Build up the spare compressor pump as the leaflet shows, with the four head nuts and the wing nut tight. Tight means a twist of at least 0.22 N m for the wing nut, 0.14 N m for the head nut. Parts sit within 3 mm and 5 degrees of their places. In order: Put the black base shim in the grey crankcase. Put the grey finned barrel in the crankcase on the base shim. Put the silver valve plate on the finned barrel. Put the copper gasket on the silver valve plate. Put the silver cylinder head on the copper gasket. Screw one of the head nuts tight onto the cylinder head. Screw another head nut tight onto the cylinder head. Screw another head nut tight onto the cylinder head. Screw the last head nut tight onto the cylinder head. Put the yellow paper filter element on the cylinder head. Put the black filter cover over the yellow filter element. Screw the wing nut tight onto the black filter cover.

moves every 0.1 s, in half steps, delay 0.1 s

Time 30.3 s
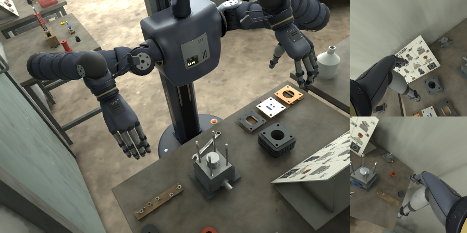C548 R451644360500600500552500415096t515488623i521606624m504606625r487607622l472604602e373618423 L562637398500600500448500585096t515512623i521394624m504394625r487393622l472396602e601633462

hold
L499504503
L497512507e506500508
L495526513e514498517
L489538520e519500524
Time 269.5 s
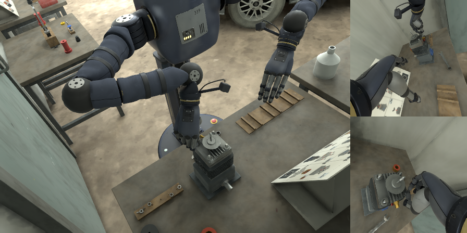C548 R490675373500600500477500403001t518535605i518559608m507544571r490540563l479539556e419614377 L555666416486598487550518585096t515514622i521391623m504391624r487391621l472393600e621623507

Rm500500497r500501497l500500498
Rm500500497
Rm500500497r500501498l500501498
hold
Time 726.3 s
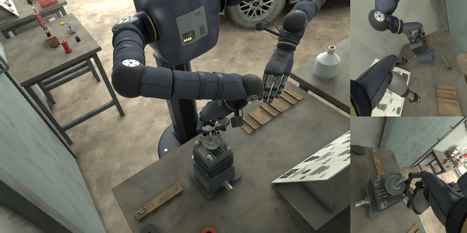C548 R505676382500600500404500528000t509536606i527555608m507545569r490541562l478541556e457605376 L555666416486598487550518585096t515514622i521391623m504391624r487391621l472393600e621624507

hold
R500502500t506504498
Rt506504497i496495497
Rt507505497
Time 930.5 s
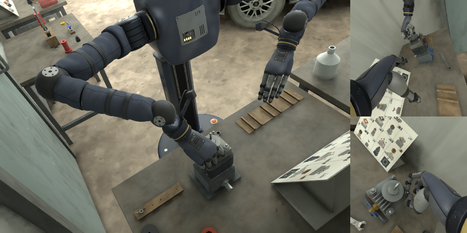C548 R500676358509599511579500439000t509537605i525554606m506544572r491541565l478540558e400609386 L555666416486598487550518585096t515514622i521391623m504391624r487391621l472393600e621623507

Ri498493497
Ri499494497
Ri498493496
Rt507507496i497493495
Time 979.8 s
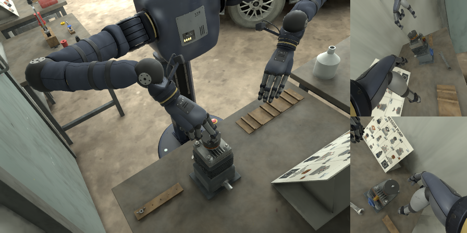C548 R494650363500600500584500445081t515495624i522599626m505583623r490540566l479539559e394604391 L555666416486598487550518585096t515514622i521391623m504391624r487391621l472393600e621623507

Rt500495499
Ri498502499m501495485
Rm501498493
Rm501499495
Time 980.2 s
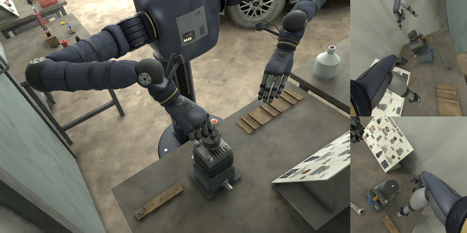C548 R494650363500600500584500445070t515488623i516602625m506544579r490540566l479539559e394604391 L555666416486598487550518585096t515514622i521391623m504391624r487391621l472393600e621623507

R496500498500502500500t500505502i500494501
R488502494500504500500t500512502i500488501
R478506489500506500500i500489500e485502510
R463510485500508500500t500511500i500494498
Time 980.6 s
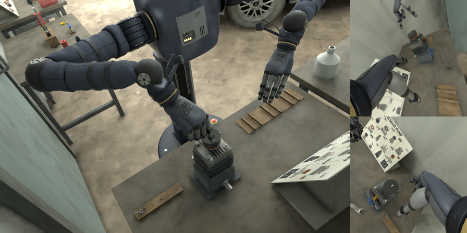C548 R492650362500600500583500444062t515492624i515595627m507543575r490540566l479539559e393605392 L555666416486598487550518585096t515514622i521391623m504391624r487391621l472393600e621623507

R450510481500510500500i500492488
R440512476501514502500i501489482
R432514469500516500500t500501497i501490485
R431522467500516500500t500506492i501491493
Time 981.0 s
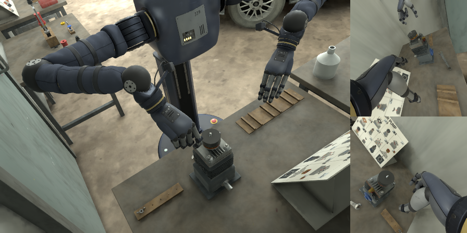C548 R482652358500600500578500438043t515504625i516581615m507543575r490540566l479539559e386609397 L555666416486598487550518585096t515514622i521391623m504391624r487391621l472393600e621623507

R435530470500514500500t501511484i501490499
R442542477500512500500t501510485i501495500
R446550479497512499500t501509490i501495500
R446554479497510499500t500509496i500496500
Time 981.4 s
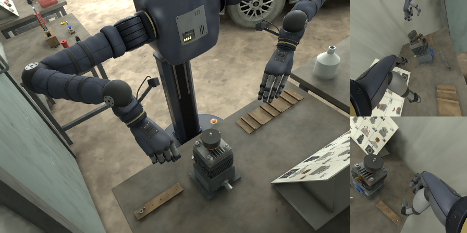C548 R468659352501600500571500430026t516515610i517570608m507543575r490540566l479539559e378616404 L555666416486598487550518585096t515514622i521391623m504391624r487391621l472393600e621623507

R445552480497510499500t501511499
R442552479499510498500t500501499i500498499m500500499e478530535
R442554479499510498500t500496500i500500499m499500500
R445554480499510498500t500501500
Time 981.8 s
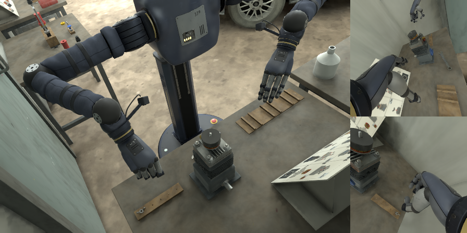C548 R456671347501600499565498424014t517525607i517566608m507543574r490540566l479539559e373622412 L555666416486598487550518585096t515514622i521391623m504391624r487391621l472393600e621623507

R446554482497510499500i500500501
R447556480497510499500
R452556480497510499500t500501499i500499500
R455558480497510499500t500503498i500496498m501500498r500500499l500500499
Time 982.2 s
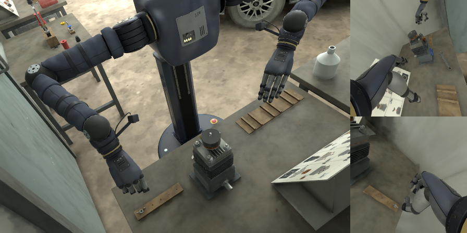C548 R444683343502600497559496420014t517525607i517566608m506543574r490540566l479539559e370625417 L555666416486598487550518585096t515514622i521391623m504391624r487391621l472393600e621623507

R463562485499508498500t500501500i500500499m501500500r500499500l501500500
R476570490499506498500i500501500r500499500
R490574492t501500501r500500501l500500501
R495576496e519486465
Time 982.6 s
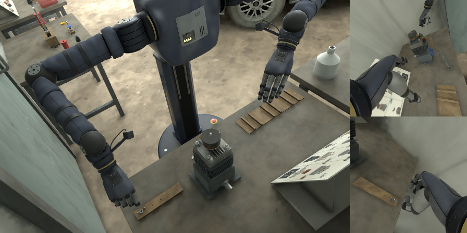C548 R436697339503600496554495416012t517527606i518565607m507543574r490540566l479539559e370624417 L555666416486598487550518585096t515514622i521391623m504391624r487391621l472393600e621623507

R497574499t500501500
R497568502
R497556502
R499540503
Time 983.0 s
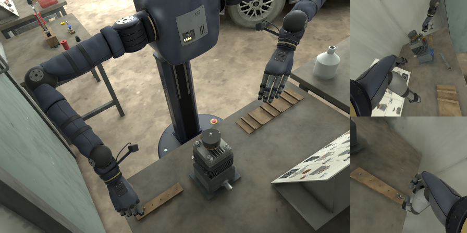C548 R435713339503600496554495416011t517528606i518566607m507543574r490540567l479539560e374622409 L555666416486598487550518585096t515514622i521391623m504391624r487391621l472393600e621623507

R499524503e508508490
R501510502
R500502500
hold
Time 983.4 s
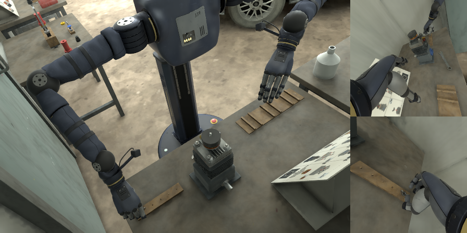C548 R435719339503600496554495416011t517528606i518566607m507543574r490540567l479539560e376623407 L555666416486598487550518585096t515514622i521391623m504391624r487391621l472393600e621624507

hold
hold
R500502500
R500504500
R501506502
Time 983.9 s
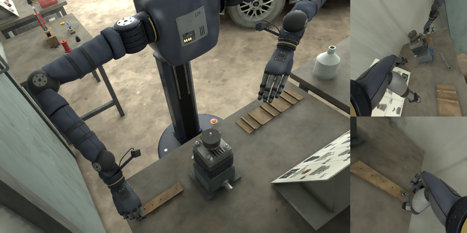C548 R435720339503600496554495416011t517528606i518566607m507543574r490540567l479539560e377623406 L555666416486598487550518585096t515514622i521391623m504391624r487391621l472393600e621623507

R503510501
R500514500
R500516500
R500514500
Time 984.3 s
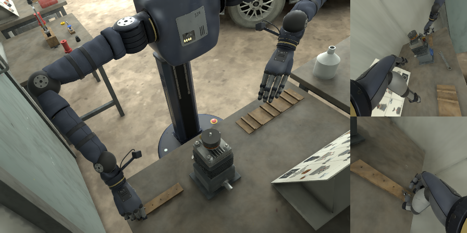C548 R435722339503600496554495416011t517528606i518566607m507543574r490540567l479539560e378623405 L555666416486598487550518585096t515514622i521391623m504391624r487391621l472393600e621623507

R499512498
R499508498
R500506500
hold
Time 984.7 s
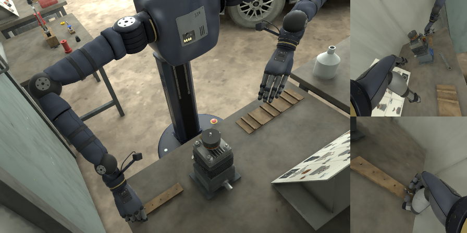C548 R435724339503600496554495416011t517528606i518566607m507543574r490540567l479539560e379624403 L555666416486598487550518585096t515514622i521391623m504391624r487391621l472393600e621623507

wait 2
R500500500
hold
R500502500
R500504500
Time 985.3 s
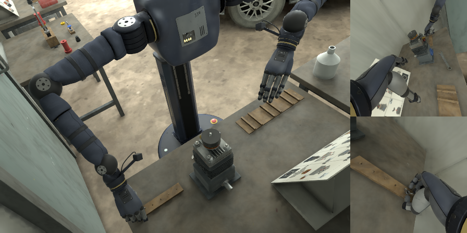C548 R435725339503600496554495416011t517528606i518566607m507543574r490540567l479539560e379624403 L555666416486598487550518585096t515514622i521391623m504391624r487391621l472393600e621623507

hold
R502502499
R500502500
R500502500
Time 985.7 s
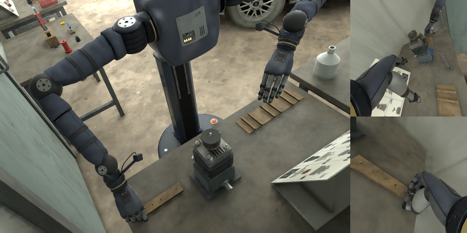C548 R435726339503600496554495416011t517528606i518566607m507543574r490540567l479539560e380625403 L555666416486598487550518585096t515514622i521391623m504391624r487391621l472393600e621623507

hold
hold
hold
R500502500
hold
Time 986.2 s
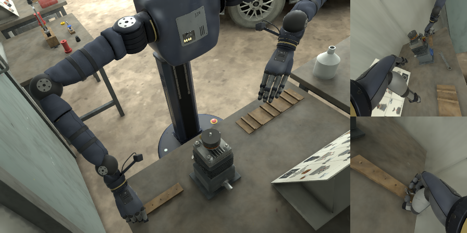C548 R435726339503600496554495416011t517528606i518566607m507543574r490540567l479539560e380625403 L555666416486598487550518585096t515514622i521391623m504391624r487391621l472393600e621623507

R500502500
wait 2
Rt500504500i500496500
hold
Rt501504500i501495500
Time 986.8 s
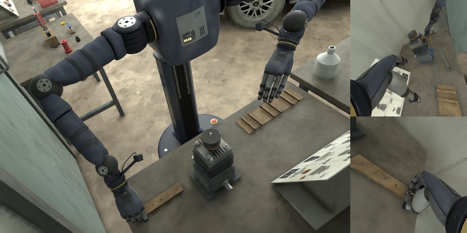C548 R435726339503600496554495416009t517530606i518564607m507543574r490540567l479539560e380625403 L555666416486598487550518585096t515514622i521391623m504391624r487391621l472393600e621623507

Ri501495500
R500500500t500502500i500496500
Rt500502500i500495500
Rt500499500i500499500r500500499
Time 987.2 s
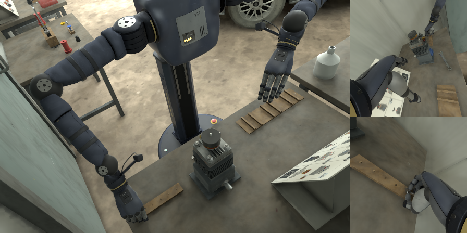C548 R435726339503600496554495416003t517532606i518559608m507543574r490540567l479539560e380625403 L555666416486598487550518585096t515514622i521391623m504391624r487391621l472393600e621623507

Rt501501499i501498498m500500498r500500498l500500498
Rt501502499i501498498m500500497r500500497l501500497
Rt500504499i500496499m500500497r500500497
Rm500500497r500500497l501501497
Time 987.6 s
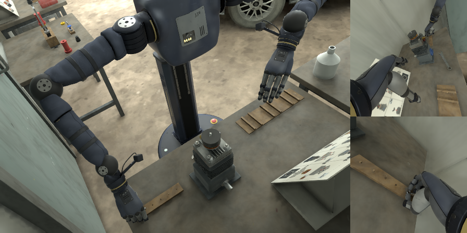C548 R435726339503600496554495416002t518533606i519558607m507543572r490540564l479539558e380625403 L555666416486598487550518585096t515514622i521391623m504391624r487391621l472393600e621623507

Rm500500497r500500497
Rt500503499i501496498m500500497r500500497l500500498
Rm500500497r500500497l500500498
R500496500m500500497l500500498
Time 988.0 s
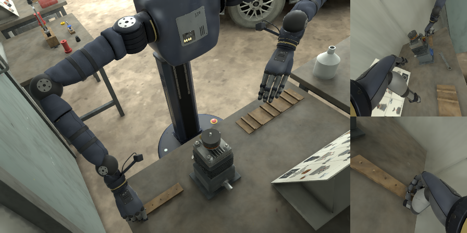C548 R435726339503600496554495416001t518534606i518558608m507543568r490540560l479540555e380625403 L555666416486598487550518585096t515514622i521391623m504391624r487391621l472393600e621623507

R500492500
R500488500m500501498r500501499l500501499
R500486500
R500484500
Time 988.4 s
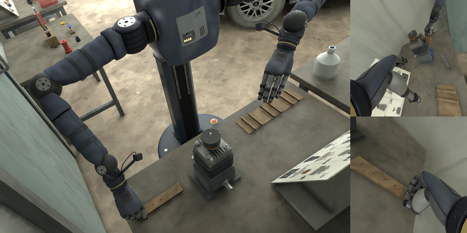C548 R435724339503600496554495416002t518534606i519558608m507544565r490540559l479541553e379624403 L555666416486598487550518585096t515514622i521391623m504391624r487391621l472393600e621623507

R500484500r499501499
R500484500
R500488500
hold
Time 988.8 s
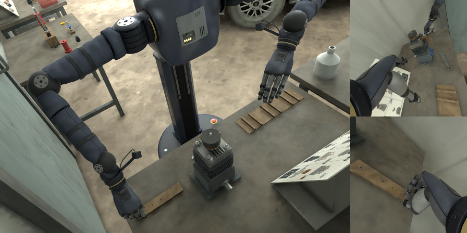C548 R435721339503600496554495416002t518534606i519558608m507544565r490541558l479541552e378623405 L555666416486598487550518585096t515514622i521391623m504391624r487391621l472393600e621623507

hold
hold
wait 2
R500490500
R501480497
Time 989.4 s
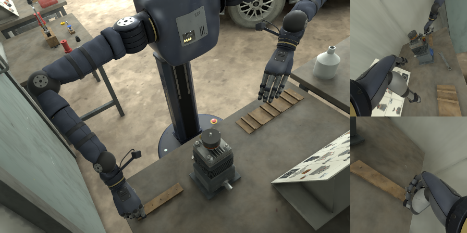C548 R435720339503600496554495416002t518534606i519558608m507544565r490541558l479541552e377623405 L555666416486598487550518585096t515514622i521391623m504391624r487391621l472393600e621623507

R499468498
R500456500
R501446502
R504440502500498500500
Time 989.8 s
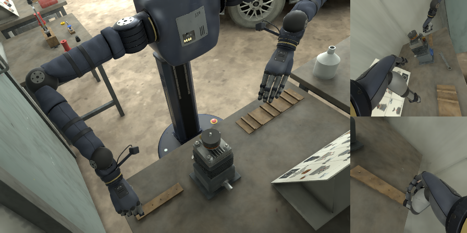C548 R435712339503600496554495416002t518534606i519558608m507544565r490541558l479541552e375623409 L555666416486598487550518585096t515514622i521391623m504391624r487391621l472393600e621623507

R508438502500494500500
R514440503500490500500
R518442505500488500500
R519442504500488500500
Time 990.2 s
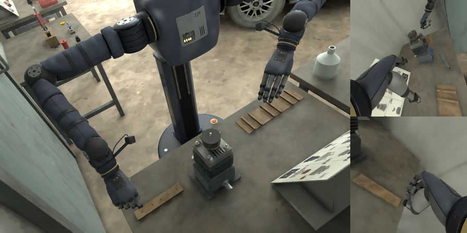C548 R437699339503600496558495419002t518534606i519558608m507544565r490541558l479541552e371623415 L555666416486598487550518585096t515514622i521391623m504391624r487391621l472393600e621623507

R523442506500486500500
R525444507500486500500
R525442507502486499500
R525442507503486501500
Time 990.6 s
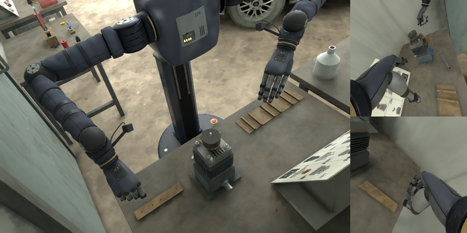C548 R443687340504600496566494425002t518534606i519558608m507544565r490541558l479541552e370623416 L555666416486598487550518585096t515514622i521391623m504391624r487391621l472393600e621623507

R528444512501486502500
R530448516500484500500
R537458518500482500500
R546466521500482500500
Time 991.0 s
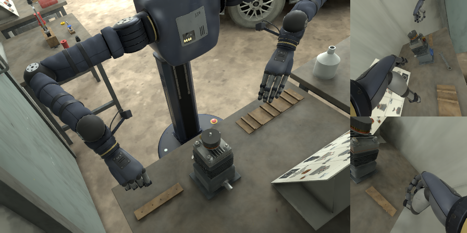C548 R449675343504600496575495434002t518534606i519558608m507544565r490541558l479541552e371623415 L555666416486598487550518585096t515514622i521391623m504391624r487391621l472393600e621623507

R552468522500482500500
R550470523503482501500
R550470523503482501500
R549472525500482500500
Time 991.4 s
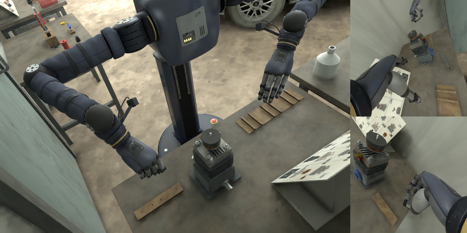C548 R460668348504600498583496445002t518534606i519558608m507544565r490541558l479541552e374621411 L555666416486598487550518585096t515514622i521391623m504391624r487391621l472393600e621623507

R551470525500482500500
R551468525500482500500
R551468525500482500500
R549470525500480500500
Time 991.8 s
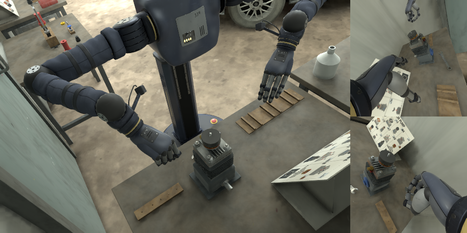C548 R471661354504600498590496456002t518534606i519558608m507544565r490541558l479541552e378619405 L555666416486598487550518585096t515514622i521391623m504391624r487391621l472393600e621623507

R549472525502480499500
R548474523503482501500
R549478522501486502500
R553482524500488500500
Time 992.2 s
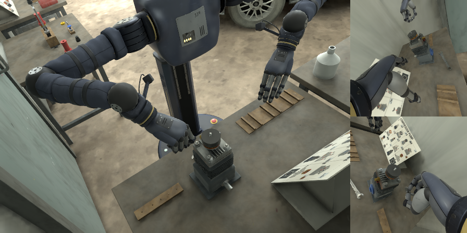C548 R481655359503600499595497470002t518534606i519558608m507544565r490541558l479541552e384616398 L555666416486598487550518585096t515514622i521391623m504391624r487391621l472393600e621623507

R555490527500488500500
R555496527500490500500
R557498529499492498500
R557498529499492498500e538482474
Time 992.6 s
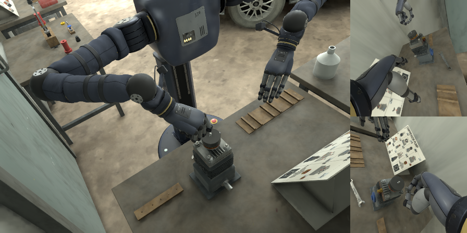C548 R494654365503600499597497477002t518534606i519558608m507544565r490541558l479541552e391613392 L555666416486598487550518585096t515514622i521391623m504391624r487391621l472393600e621623507

R545502522500494500500
R533508516500496500500
R518514509
R506514501
